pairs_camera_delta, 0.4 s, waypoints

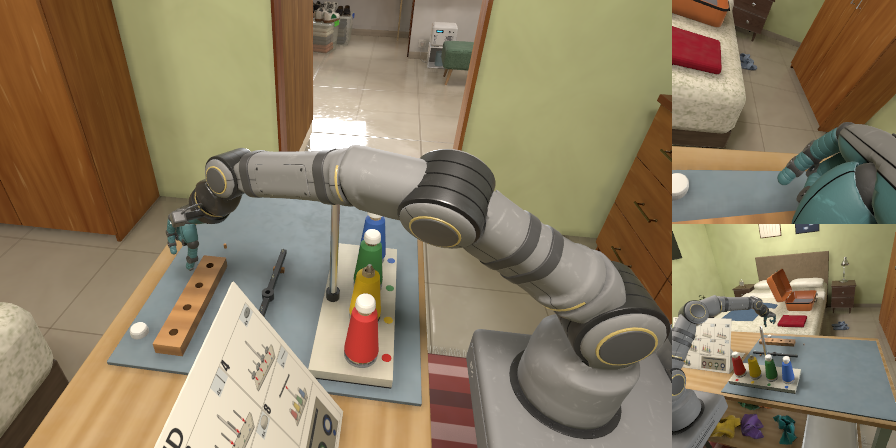R -266 55 765, -20 90 39, -69 -41 60, 29, tips 13 11 104, 13 68 105, 5 37 62. Base. Camera 662, 3 -81 -59

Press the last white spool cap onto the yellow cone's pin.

position x=-75 y=+96 z=+30 rotation rx=-5.9 ry=+3.7 rz=+17.0 grip=+1 thumb thumb_x=+0 thumb_y=+1 thumb_z=+0 index index_x=+0 index_y=+0 index_z=+0 middle middle_x=+0 middle_y=+0 middle_z=+0 | base forward=+0 left=+0 turn_left=+0.0
